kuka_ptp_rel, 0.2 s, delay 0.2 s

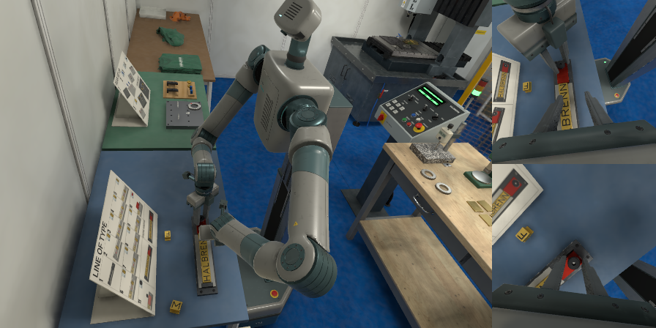R joints 32 0 -75 105 -148 111 139, 351 118 891, 0 0 -100, -81 -59 0, 39. L joints 73 71 -123 131 -113 33 -33, 324 249 941, -2 -50 -87, -100 5 0, 54. Torso joints 903. Camera 512 930 1910, -27 -72 -64, -96 24 14

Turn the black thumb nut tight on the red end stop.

R: PTP_REL {A1 4.88, A2 0.42, A3 -5.14, A4 0.07, A5 4.54, A6 -4.08, A7 -18.67}
L: PTP_REL {A1 -0.02, A2 0.06, A3 0.00, A4 0.05, A5 -0.08, A6 -0.01, A7 0.01}
